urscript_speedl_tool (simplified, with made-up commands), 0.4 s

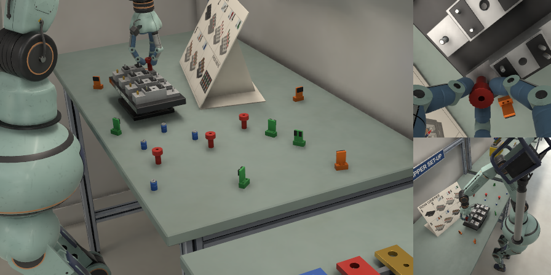R -207 619 1851, 0 100 0, -71 0 70, 19, tips 0 -19 146, 15 8 146, -14 9 146. Base. Camera 724, -3 43 90, 100 6 0

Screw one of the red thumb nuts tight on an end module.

speedl(in_tool([0.002, 0.000, 0.000, 0.00, 0.00, 2.04]), a=5)
rq_move(248)
set_thumb([0.000, 0.015, -0.011])
set_index([-0.018, -0.011, -0.016])
set_middle([0.017, -0.011, -0.018])
set_base([0.000, 0.000, 0.000])
